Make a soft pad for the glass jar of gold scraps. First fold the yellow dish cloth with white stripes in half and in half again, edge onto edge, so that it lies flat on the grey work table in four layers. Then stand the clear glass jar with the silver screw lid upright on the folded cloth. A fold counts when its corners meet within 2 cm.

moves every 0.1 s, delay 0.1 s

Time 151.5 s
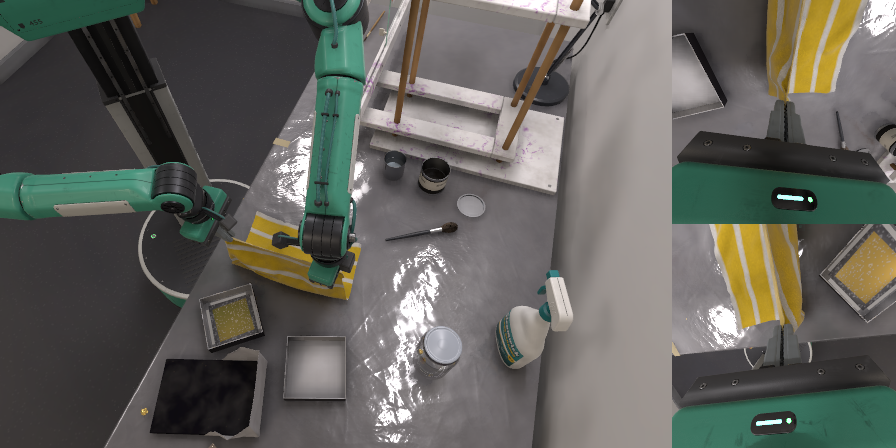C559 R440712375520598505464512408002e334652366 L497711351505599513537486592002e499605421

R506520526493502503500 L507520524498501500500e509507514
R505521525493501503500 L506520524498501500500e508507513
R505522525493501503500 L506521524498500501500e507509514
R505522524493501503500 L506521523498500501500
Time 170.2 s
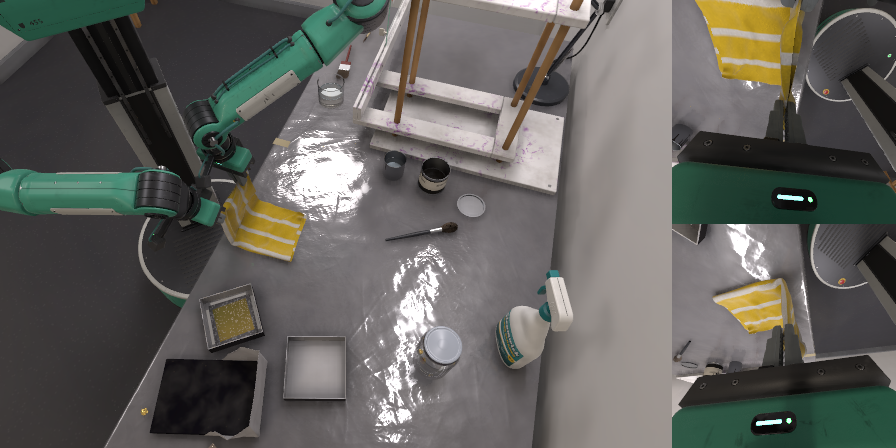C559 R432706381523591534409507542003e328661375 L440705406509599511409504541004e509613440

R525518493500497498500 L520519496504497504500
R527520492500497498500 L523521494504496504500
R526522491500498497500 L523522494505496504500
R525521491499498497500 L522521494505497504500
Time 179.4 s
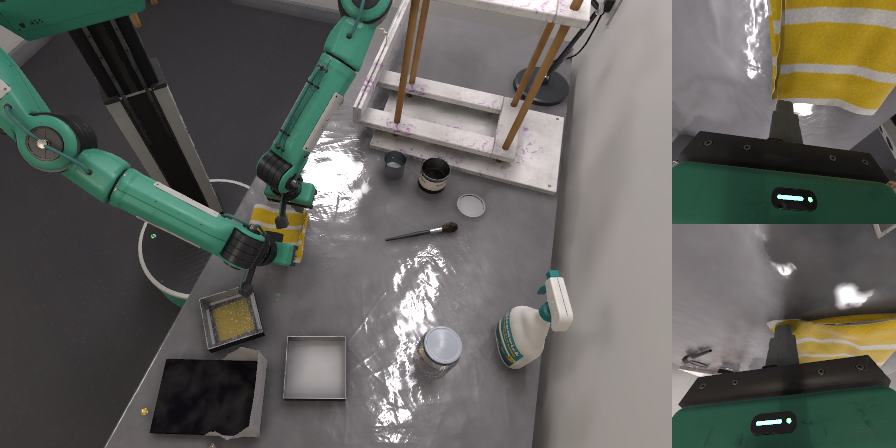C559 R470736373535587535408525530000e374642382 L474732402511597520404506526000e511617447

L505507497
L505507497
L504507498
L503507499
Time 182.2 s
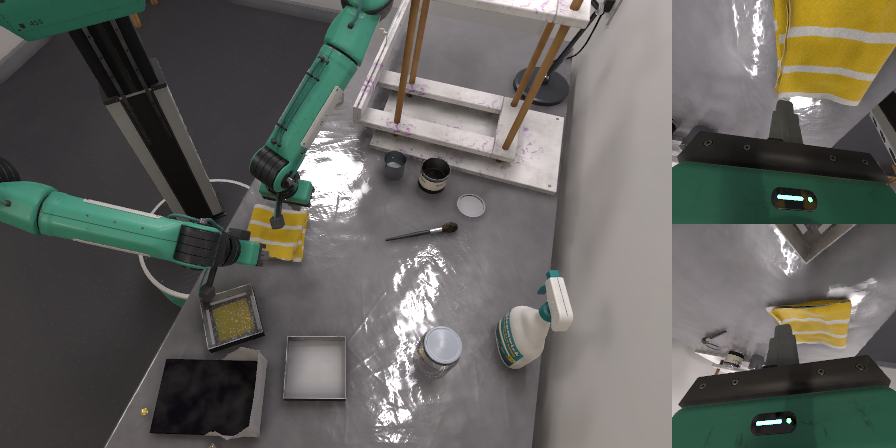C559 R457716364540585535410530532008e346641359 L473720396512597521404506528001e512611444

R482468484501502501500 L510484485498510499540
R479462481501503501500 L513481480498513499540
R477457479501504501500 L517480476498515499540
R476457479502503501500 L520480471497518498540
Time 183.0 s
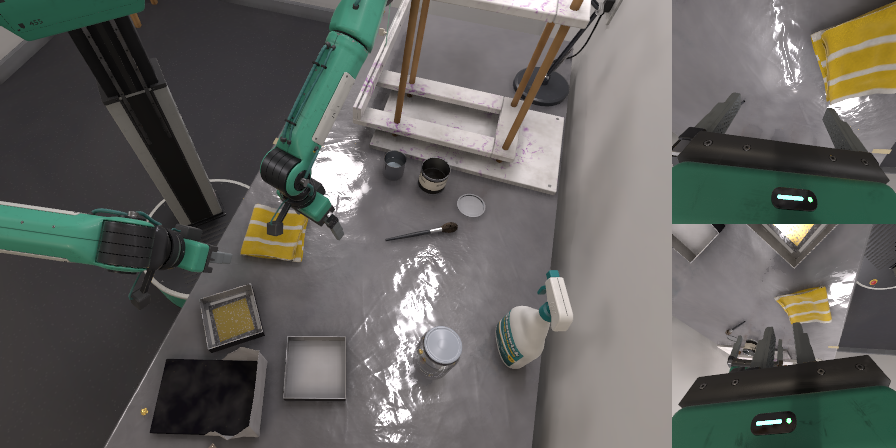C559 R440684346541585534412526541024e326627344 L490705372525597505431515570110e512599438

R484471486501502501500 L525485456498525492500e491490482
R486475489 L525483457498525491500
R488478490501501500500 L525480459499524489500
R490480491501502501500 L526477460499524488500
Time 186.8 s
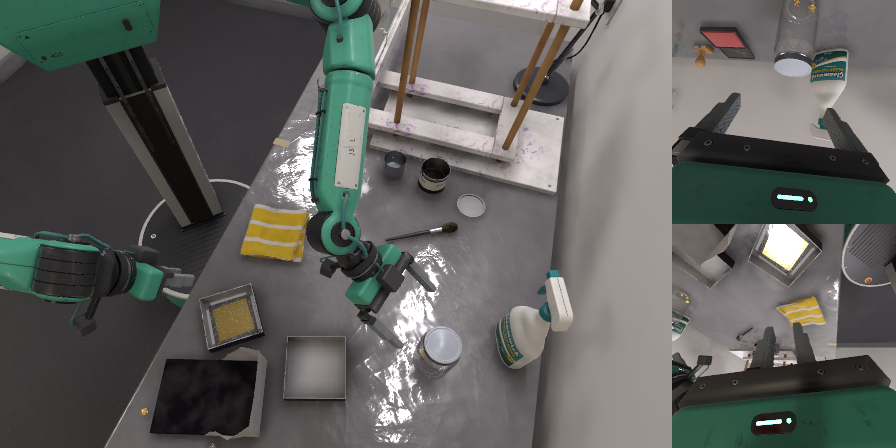C559 R428683334540585533414522547024e315637338 L532685314565562457556500583110e501606419

R499521501e503523500 L499521501e498525498
R499521501e503523500 L499521502e498525498
R499521501e503523500 L499521501e497526497
R499523501e503524501 L499522501e497527497
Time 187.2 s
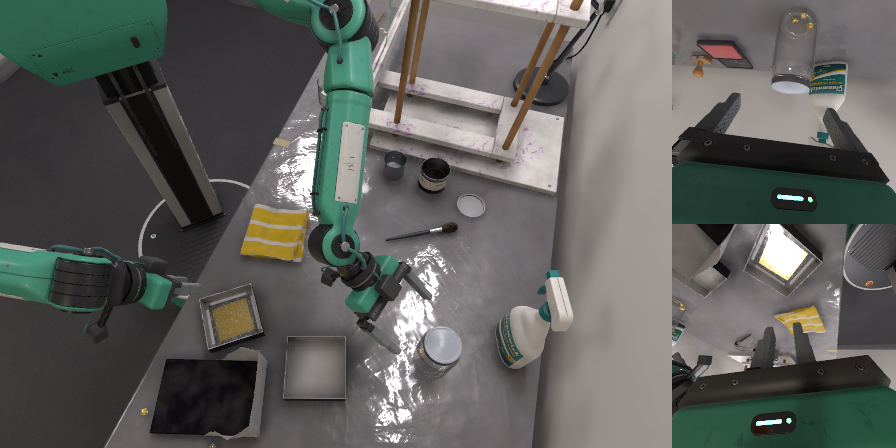C559 R428692334540585533414522547024e315647338 L532695314565562457556500583110e501616419

R499520501e503522501 L499520501e497524497
R500518501e503520500 L499517501e498522498
R500513501e502519499 L499513501e499520499
R499508501e502512499 L499507501
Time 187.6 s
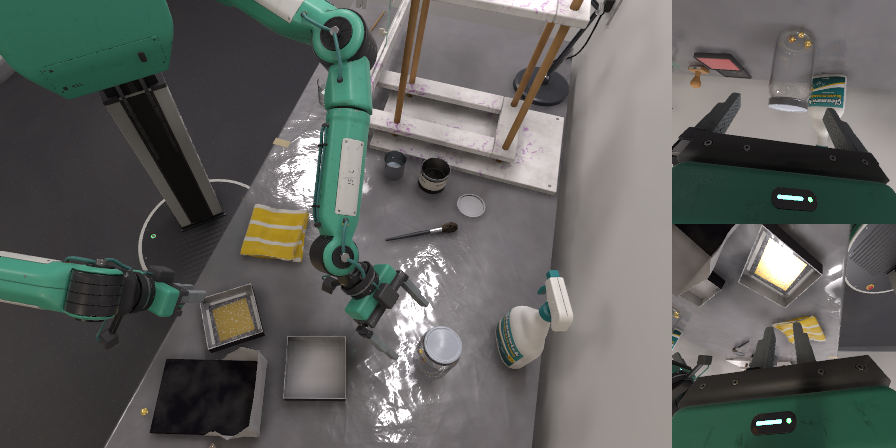C559 R429702334540585533414522547024e315656338 L532704313565562457556500583110e502625420

Re502505500
L499498501
hold
hold
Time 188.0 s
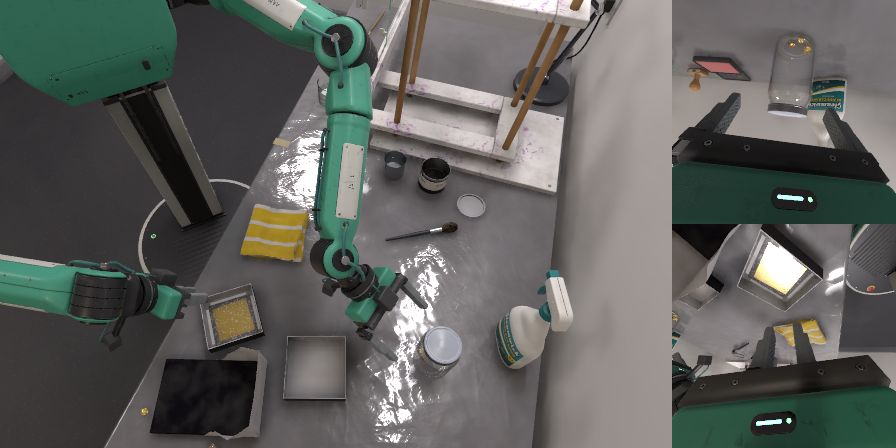C559 R428702334540585533414522547024e315657338 L532705313565562457556500583110e502626420

L499500501
L503503500500501501500
L512509498501502502500
L521515496501503502500
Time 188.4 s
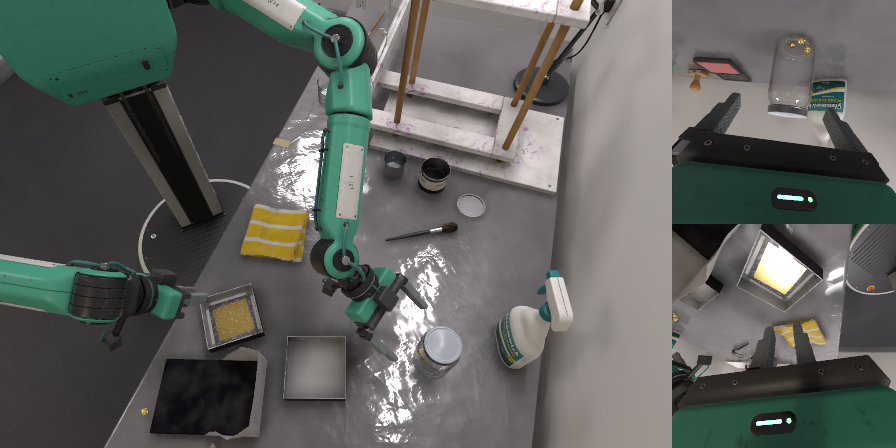C559 R428703334540585533414522547024e315657338 L533706313564563456557500582110e502627420

L523519493501503502500
L523520491501503502500
L521520489
L518518490
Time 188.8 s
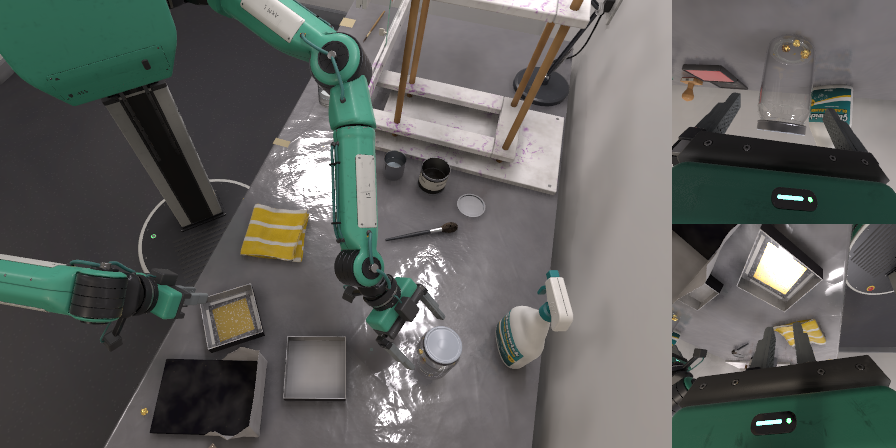C559 R429703334540585533414522547024e315657338 L544715309560566455560500580110e497636416

L513514491
L508509494
L503504498500501500500
hold
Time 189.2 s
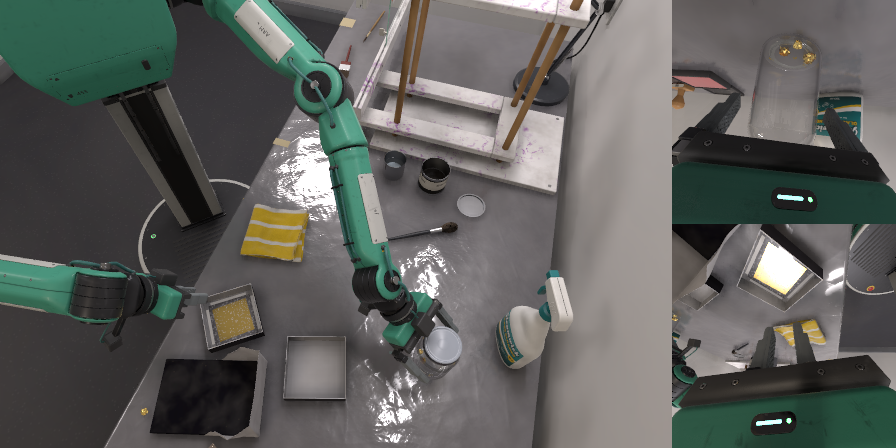C559 R428703334540585533414522547024e315657338 L550721305560566455560500580110e490644411

hold
L498498502499500500460
L498498502499500500460
L498498502500500500464
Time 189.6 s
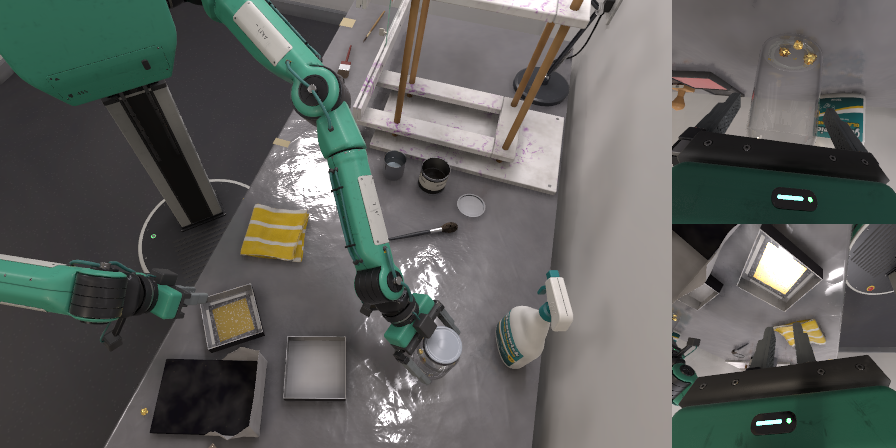C559 R428703334540585533414522547024e315657338 L550721305559566454561501579091e490645412

hold
hold
hold
L498498503
hold
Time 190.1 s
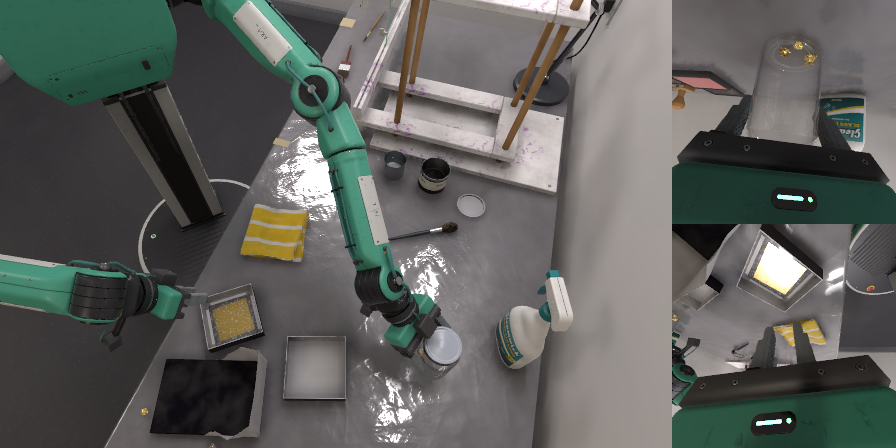C559 R428703334540585533414522547024e315657338 L550721305559566454561501579080e490645411

L498494503
L498483503
L499471503
L499463503e510476503
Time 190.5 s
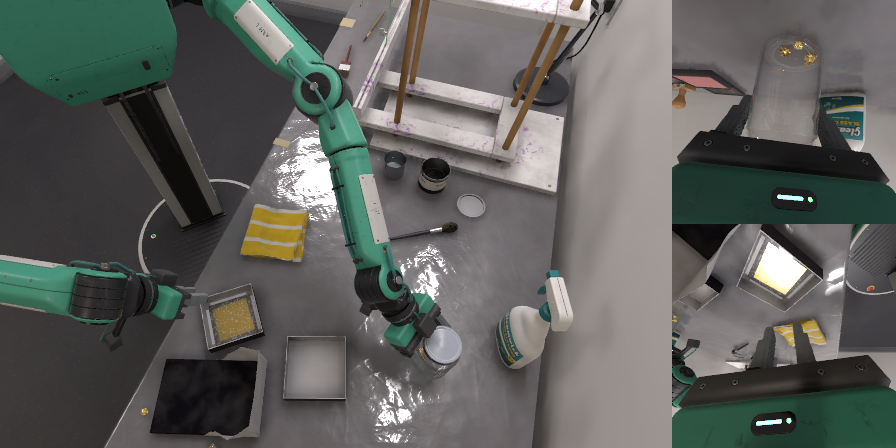C559 R429703333540585534414522547024e315657338 L550715305559566454561501579080e494640413

L498467503
L498479502
hold
hold
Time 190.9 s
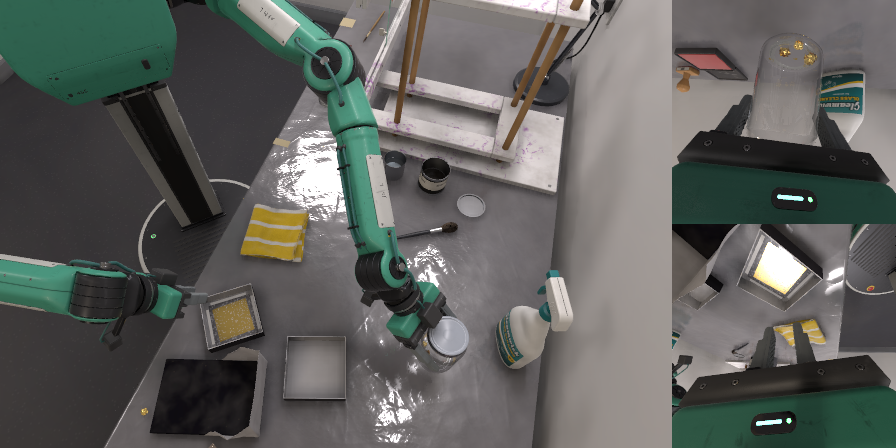C559 R428703334540585533414522547024e315657338 L549707306559566454561501579080e497633415

hold
hold
hold
L499497503
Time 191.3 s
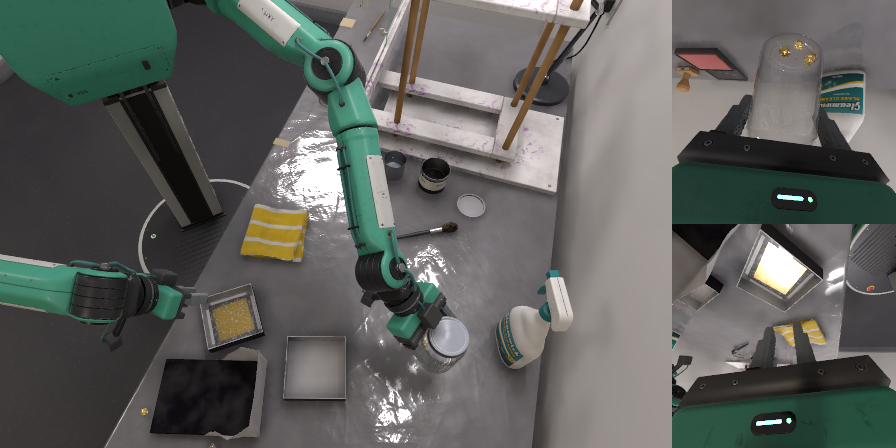C559 R429703334540585533414522547024e315657338 L550707306559566454561501579080e497633415

L500497503
hold
hold
hold
L487497509500497499500
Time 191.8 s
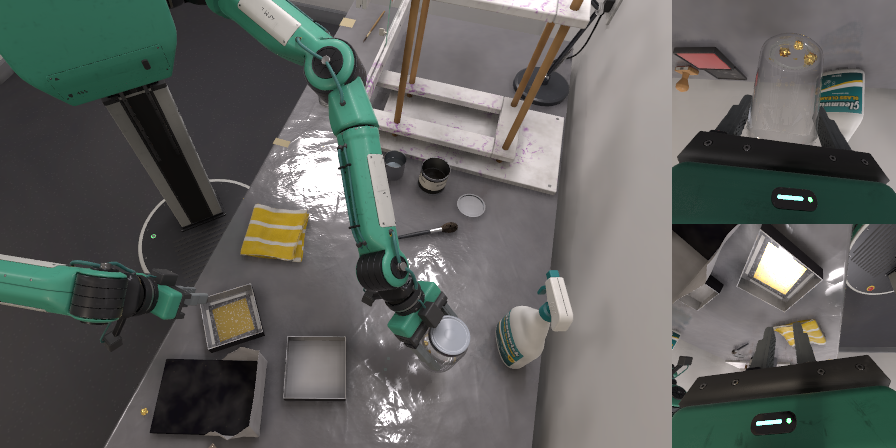C559 R429703334540585533414522547024e315657338 L550707306559566454561501579080e497633415

L475496516500494499500
L465495524500493500500
L462496530500493500500
L460497535501495500500e511484511
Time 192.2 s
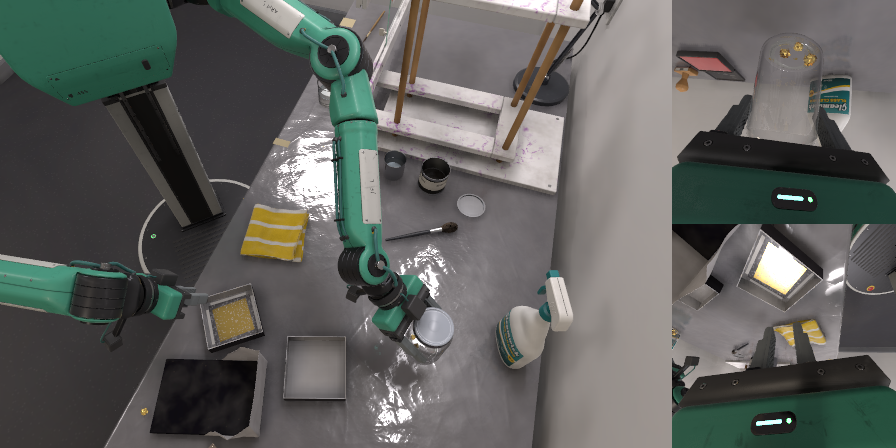C559 R429703334540585534414522547024e315657338 L539706313563566459554500584080e502627420

L459498536501496500500
L459498538500496500500
L459499539500496500500
L461498538500497500500
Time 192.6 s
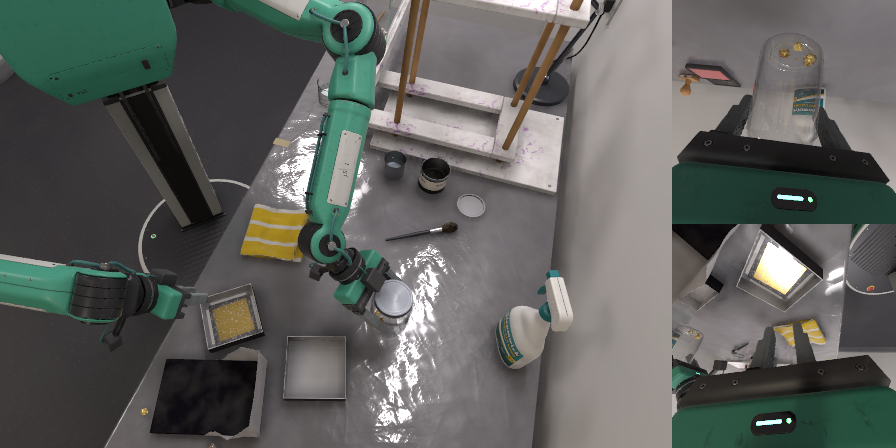C559 R428703334540585534414522547024e315657338 L522706328566566463549500587080e507621427

Re502500500 L460498538500497500500e504495506
L460498539500497499500e502496503
L460498539e502499503
L461499540501498500500e502500503
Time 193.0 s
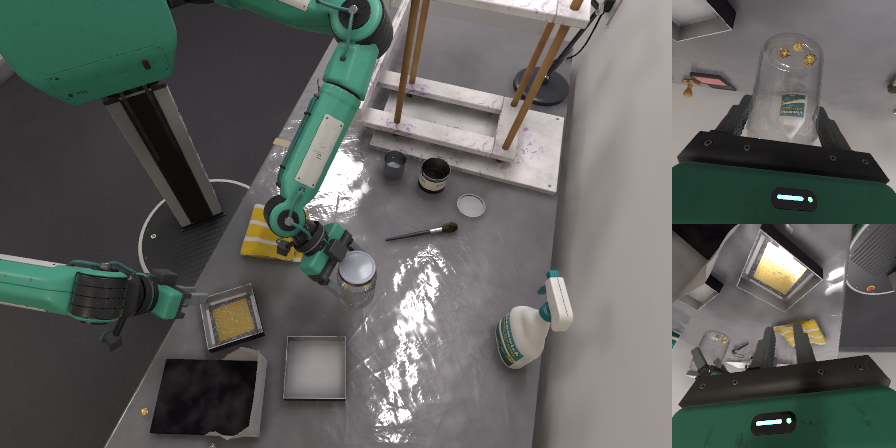C559 R428703334540585533414522547024e315656338 L504705345567565465546500589080e510619430

L461499540501498500500e500500500
L461499540500498500500e498501497
L460499540500498500500
L461500539500498500500
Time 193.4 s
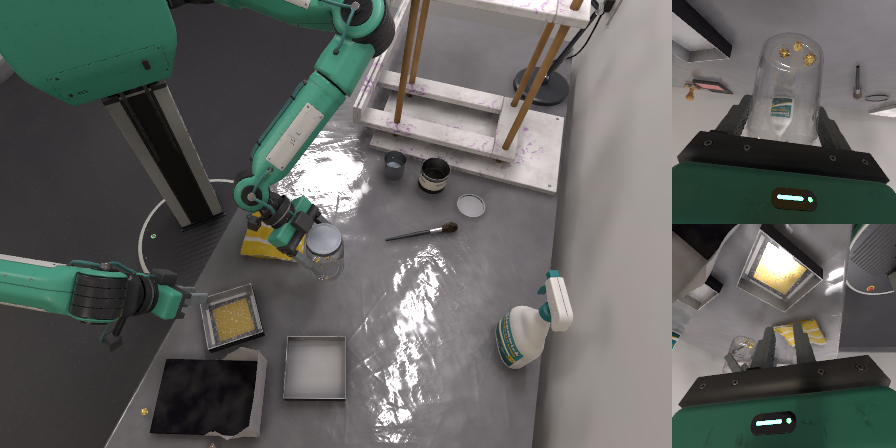C559 R429703334540585533414522547024e315656338 L489705360568565467544500590080e510619430

L461501539500498500500
L460501540500498499500
L461502540
L462504538500498500500e487514483
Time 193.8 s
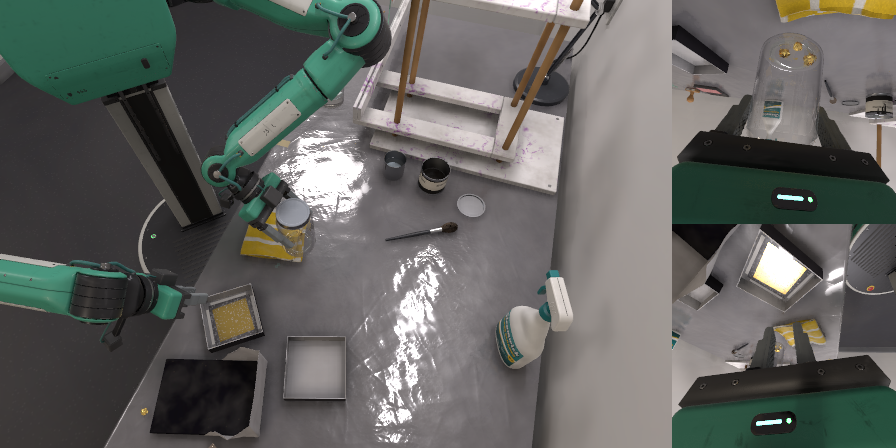C559 R428703334540585534414522547024e315656338 L473705376569565468542500591080e507624427

L465507535e485519483
L475515525e487522487
L486522515e489522491
L494523507
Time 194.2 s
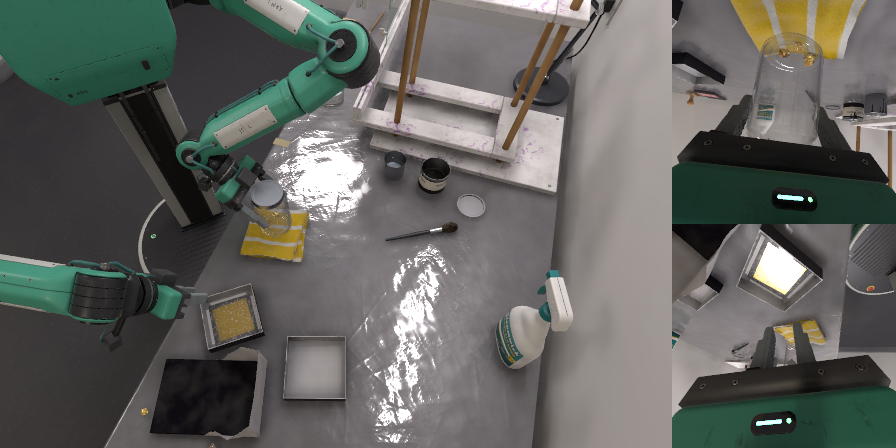C559 R428703334540585533414522547024e315656338 L461710387569565470540500592080e502633421

L498521503
L500516501
L499512502
L499505501
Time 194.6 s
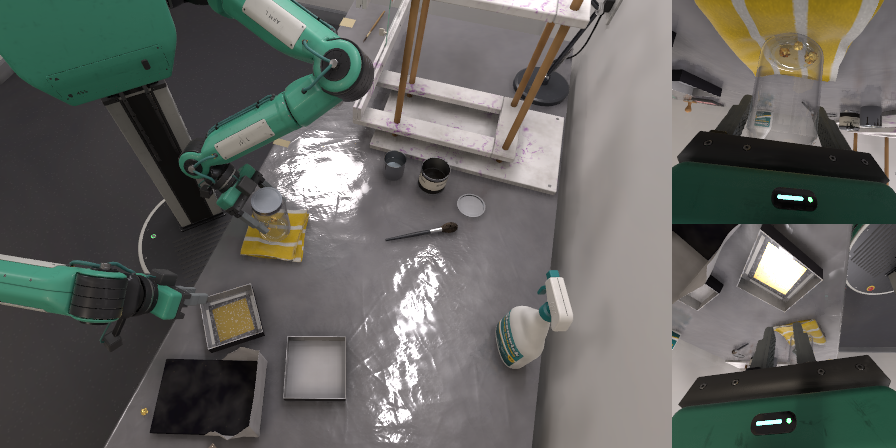C559 R428703334540585533414522547024e315657338 L460719388569565470540500592080e501638420

L499501501
hold
hold
L498500501500500500529
L496499502
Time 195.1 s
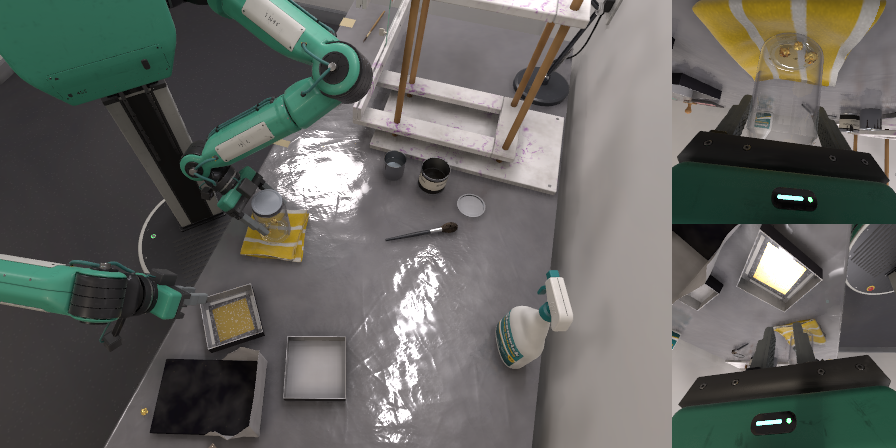C559 R428703334540585533414522547024e315657338 L460720388569565470540500592080e501638420

L491492504
L484484507
L478477510
L473472513e483488481
